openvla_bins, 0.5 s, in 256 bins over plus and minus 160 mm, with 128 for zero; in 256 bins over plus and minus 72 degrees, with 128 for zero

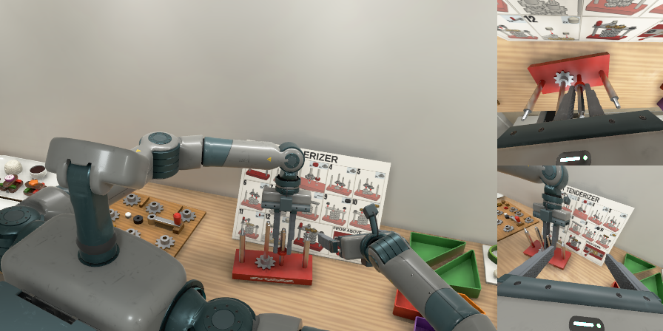R 247 174 1422, -15 -2 99, 99 -8 15, 128. L 93 228 1583, -6 97 25, 99 8 -7, 25. Base. Camera 1169, 2 -82 -57

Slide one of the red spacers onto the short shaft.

128 128 128 128 128 128 255 127 145 140 128 128 128 1 128 128 128
